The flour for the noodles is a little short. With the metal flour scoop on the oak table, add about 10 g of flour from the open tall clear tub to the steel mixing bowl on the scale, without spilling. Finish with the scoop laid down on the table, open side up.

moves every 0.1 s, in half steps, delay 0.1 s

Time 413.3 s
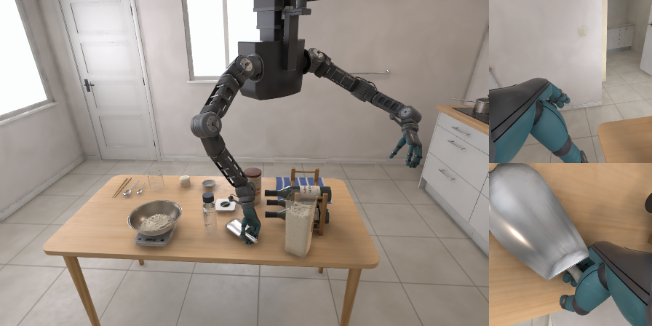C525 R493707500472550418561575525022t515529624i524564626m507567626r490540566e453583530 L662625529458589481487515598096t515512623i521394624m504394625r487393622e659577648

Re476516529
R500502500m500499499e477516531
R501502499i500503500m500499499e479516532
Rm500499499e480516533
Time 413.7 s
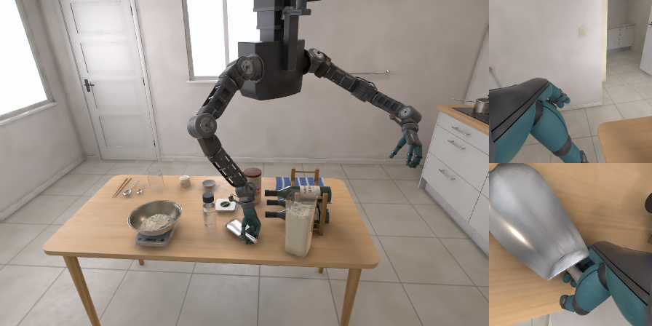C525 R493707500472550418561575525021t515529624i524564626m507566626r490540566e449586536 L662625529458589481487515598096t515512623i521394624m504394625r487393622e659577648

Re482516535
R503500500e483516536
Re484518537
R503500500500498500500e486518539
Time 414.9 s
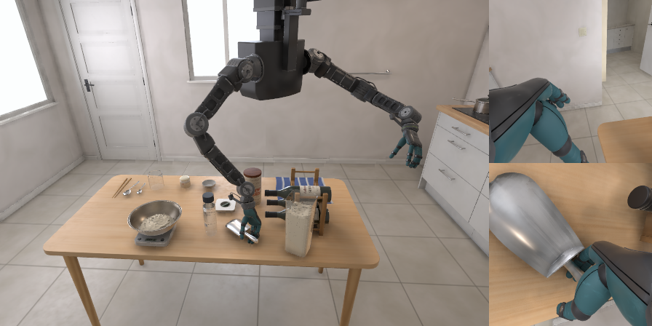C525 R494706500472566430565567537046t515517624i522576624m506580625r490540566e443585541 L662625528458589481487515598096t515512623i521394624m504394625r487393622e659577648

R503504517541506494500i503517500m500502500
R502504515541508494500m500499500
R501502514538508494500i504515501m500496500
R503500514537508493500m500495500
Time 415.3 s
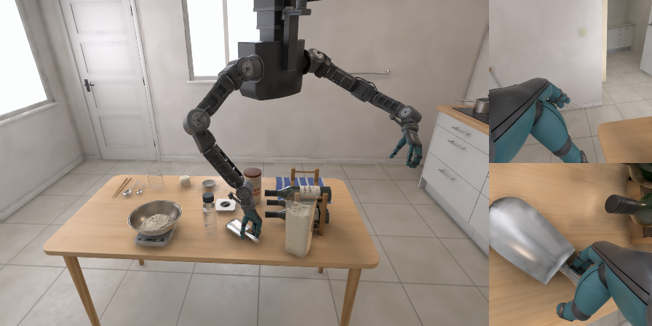C525 R495706503473583451570552550050t515517624i523580624m506582625r490540566e446579533 L662625528458589481487515598096t515512623i521394624m504394625r487393622e659577648

R505496513535506494500i504511501
R508484512530506495500i503507500
R509470511521504495500i501501500
R507454510513502498500i498490500
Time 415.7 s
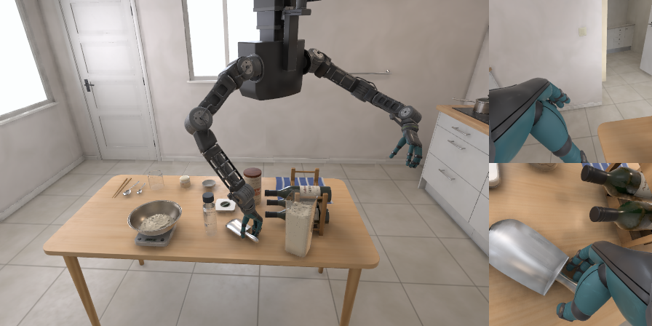C525 R497703506476593472574536556053t515516624i527590625m506578625r490540566e447577531 L662625529458589481487515598096t515512623i521394624m504394625r487393622e659577648

R509444511t500501500i497500500
R509430511t500498500i498500500m500501500
R506418508t500496500i499497500m500504500
R504406504
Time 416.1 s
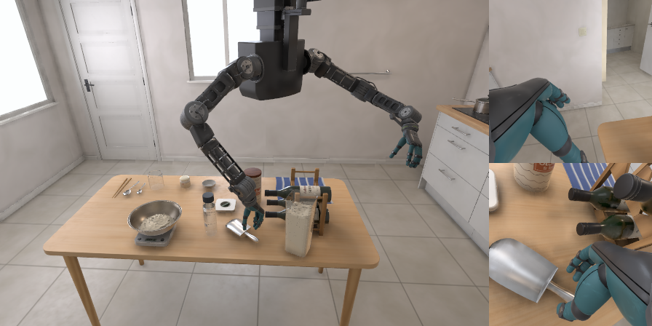C525 R499691508476594475574535557052t515516624i524588626m506578625r490540566e441568530 L662625529458589481487515598096t515512623i521394624m504394625r487393622e659577648

R504402504t500495500i500496500m500505500
R503408503
R500422503t500496500i500502500
R501444501t500498500
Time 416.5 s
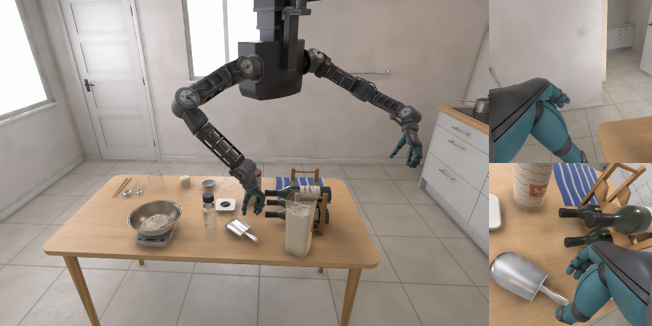C525 R499672509476594475574535557057t515511624i524583626m506583625r490540566e435555530 L662625529458589481487515598096t515512623i521394624m504394625r487393622e659577648

R501466501
R501486501
hold
hold
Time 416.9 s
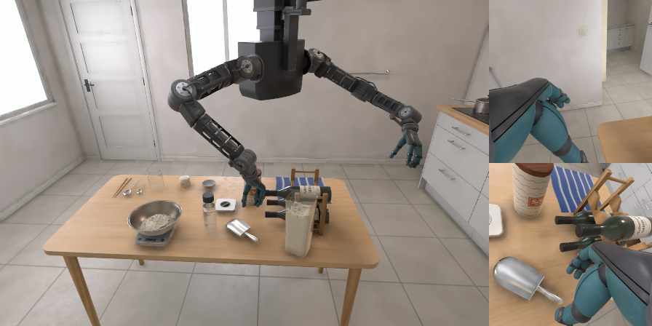C525 R500666509476594475574534557060t515510624i524584626m506584625r490540566e434552530 L662625529458589481487515598096t515512623i521394624m504394625r487393622e659577648

hold
hold
hold
hold
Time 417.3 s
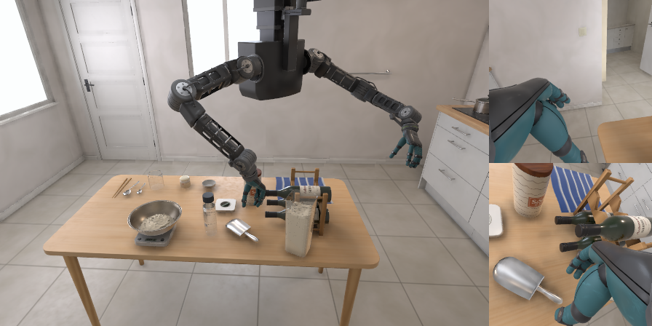C525 R500666509476594475574534557060t515510624i524584626m506584625r490540566e434552530 L662625529458589481487515598096t515512623i521394624m504394625r487393622e659577648

hold
hold
hold
hold
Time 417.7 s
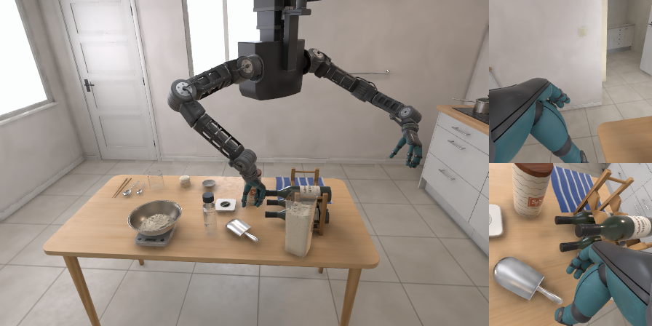C525 R500666509476594475574534557060t515510624i524584626m506584625r490540566e434552530 L662625529458589481487515598096t515512623i521394624m504394625r487393622e659577648

done
